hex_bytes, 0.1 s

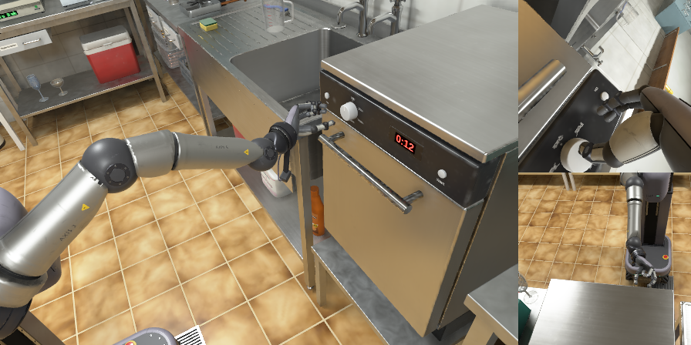R 97 472 734, 98 6 20, -20 -13 97, 40, tips 13 16 105, 19 68 106, 5 69 105, -8 34 54. Camera 717, -8 64 76, 99 13 0

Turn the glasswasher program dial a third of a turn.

7F97D780C7DB7E47334F1800800800800800800800800800800800800
